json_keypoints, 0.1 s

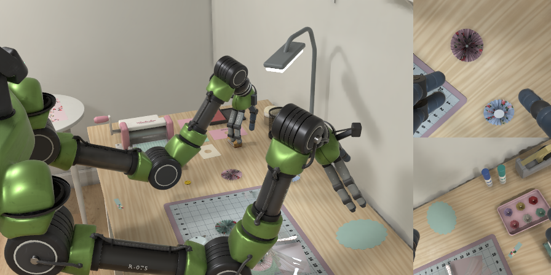R 724 -266 322, 57 -5 -82, -32 -93 -17, 126, tips 0 -75 146, 12 74 147, -12 74 147. L 698 336 147, 0 0 -100, 77 63 0, 75, tips 0 47 146, 12 -46 147, -12 -46 147. Camera 156 -1222 993, 23 86 -46, 96 -28 -3
{"right": {"points": [655.8, -260.6, 420.1, 747.8, -198.4, 334.0, 700.5, -334.5, 309.3], "thumb": [0.0, -74.9, 145.6], "index": [11.5, 73.7, 146.7], "middle": [-11.5, 73.6, 146.7]}, "left": {"points": [698.2, 335.4, 266.9, 734.6, 365.8, 146.9, 661.1, 305.5, 147.0], "thumb": [0.0, 46.6, 145.5], "index": [11.5, -45.6, 147.0], "middle": [-11.5, -45.6, 147.0]}}

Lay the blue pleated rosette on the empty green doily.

{"right": {"points": [656.0, -260.6, 419.6, 748.0, -198.5, 333.6, 700.8, -334.5, 308.8], "thumb": [0.0, -74.8, 145.6], "index": [11.5, 73.6, 146.8]}, "left": {"points": [732.5, 317.4, 221.1, 771.5, 344.6, 101.0, 692.6, 290.7, 101.2], "thumb": [0.0, 46.9, 145.5], "index": [11.5, -45.9, 147.0], "middle": [-11.5, -45.9, 147.0]}}
